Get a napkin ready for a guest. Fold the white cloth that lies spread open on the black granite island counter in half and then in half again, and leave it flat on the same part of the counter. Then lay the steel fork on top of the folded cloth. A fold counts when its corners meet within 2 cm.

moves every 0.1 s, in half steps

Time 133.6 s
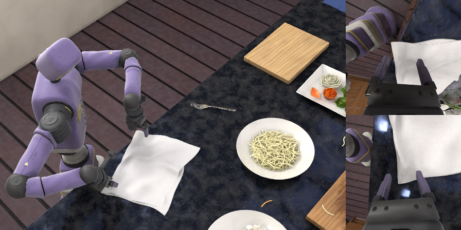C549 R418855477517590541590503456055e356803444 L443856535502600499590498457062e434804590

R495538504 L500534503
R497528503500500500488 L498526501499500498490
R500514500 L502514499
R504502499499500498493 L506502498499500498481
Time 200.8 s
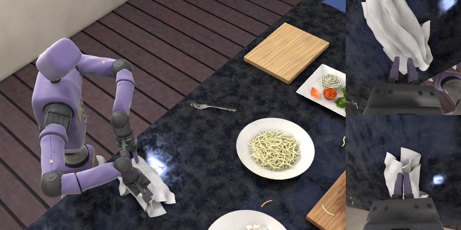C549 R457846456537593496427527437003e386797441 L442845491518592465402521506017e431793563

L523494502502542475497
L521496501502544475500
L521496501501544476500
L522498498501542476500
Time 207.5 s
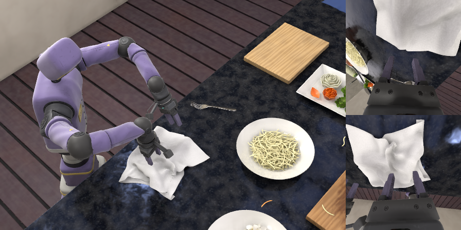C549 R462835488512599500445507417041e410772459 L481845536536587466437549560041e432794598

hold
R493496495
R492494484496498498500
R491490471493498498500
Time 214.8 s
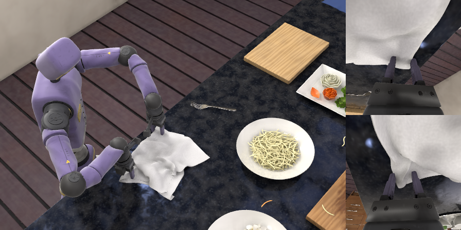C549 R433863489502600499593498463036e399805445 L461863541501600499410501543032e434797588

hold
L497502503
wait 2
R494502502500500500490 L495502504500500500490
R493502504500500500490 L491502505500500500490
R490502503500500500490 L489500506500500500490
R488502505500500500490 L489500506500500500490
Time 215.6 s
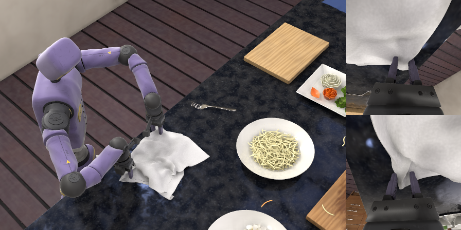C549 R432863489502600499593498463027e399805445 L460863542501600499410501543023e434797589

R488502505500500500490 L489502506500500500490
R488502505500502500490 L489502506500500500490
R488502505498502501490 L489502506501500502493
R489502506500500503491 L491502505501500502493
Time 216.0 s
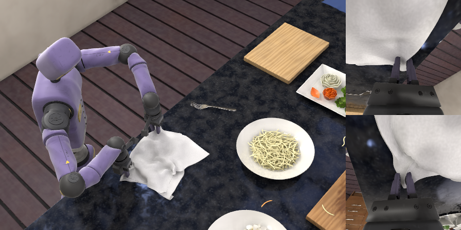C549 R430863490502600499593498462012e398805445 L459863542501600500410501543013e434797590

R491502505501500502494 L491502505498500501493
R491502505 L492500506
R493500504 L494500505
R494496502 L495498504
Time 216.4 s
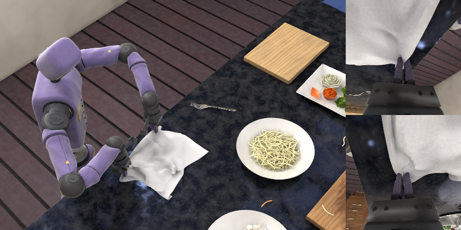C549 R429863490502600500593498462005e398805445 L458863543501600499410501543003e434796591

R497494503 L495494504
R497492503 L497492503500500500495
hold
hold
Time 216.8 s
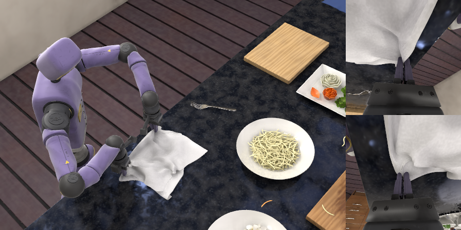C549 R429862491501600500593498462003e398805445 L458862543501600499410501543002e434796591

hold
R506476495500502500500 L506476498
R514452489500506500500 L518454493500502500500
R520438481499508498500 L528438487500504497500
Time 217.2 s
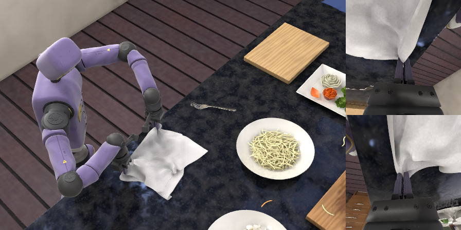C549 R431855488502600500591498460003e397803444 L461855541501600499410501544002e434794590

R525428477497508497500 L534428482498504494500
R531424475496508493500e503474500 L537422479495504491500e497468471
R535426474493506488500 L542422478493504485500e497468471
R537428472488506482500 L545422476488504479500e497472477
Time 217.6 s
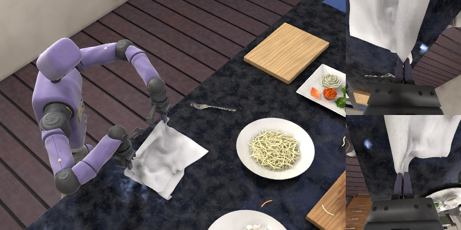C549 R439839482509600496589490455003e396798444 L470838536509599495412510547002e433787585

R537430472485506476500 L545424473487504475500e495474478
R538432471484506472500 L545426473484504472500
R540434470483506470500 L547426472483504470500
R538434471482504468500 L547428472483504470500
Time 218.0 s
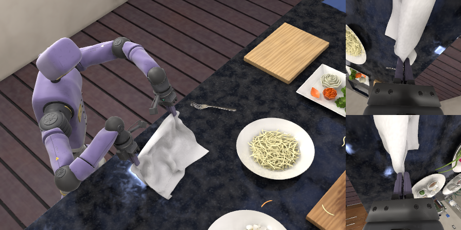C549 R448824476529594484582467454003e397795444 L481821529528594483418533547002e432781581

R537436469482504468500 L545430470482504468500
R537438469482506468500 L543432470480504467500
R537440472482506468500 L541436474480504467500
R535442474480504470500 L539440475482504468500
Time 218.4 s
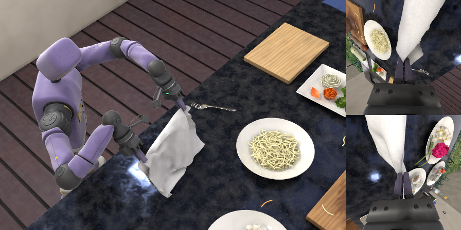C549 R457811469549582471570443457003e398793445 L491807522548582469430557544002e431778579

R531446475479504468500 L536444475482502468500
R529450476479504468500 L532448476482502468500e497496487
R526454478481504471500 L529452479480502470500e496498493
R522462482484504474500 L524462482483502473500
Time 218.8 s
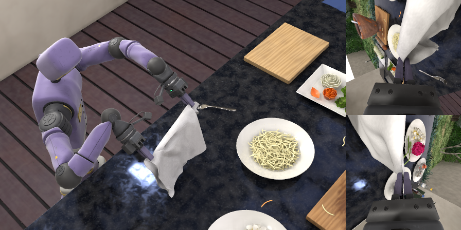C549 R463801463564565459554424464003e398792445 L499796516564565458446576536002e430776576

R517470486484504477500 L520468486484502477500
R511476488488502482500 L514476491488502482500
R509482492491500486500 L508484494491500486500
R503490497494500492500 L502492499494500492500
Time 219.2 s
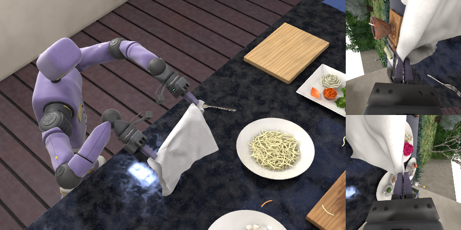C549 R467797461570554454544416470003e398792445 L502791513570553453456585530002e430777576

R497496500
hold
hold
hold
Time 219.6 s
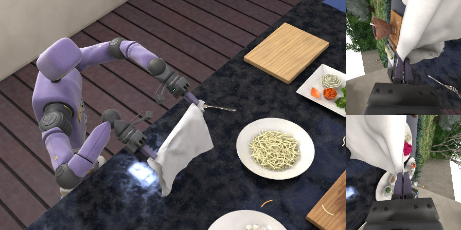C549 R467796461571553453544415471003e398792445 L502791513570553452456585529002e430777576

hold
hold
hold
hold
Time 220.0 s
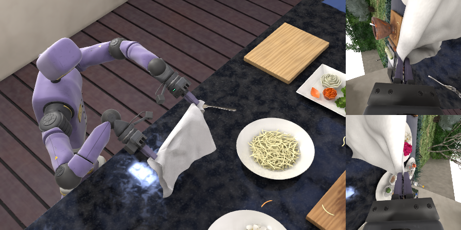C549 R467796461571553453544415470003e398792445 L502791513570553452456585529002e430777576

hold
hold
hold
hold
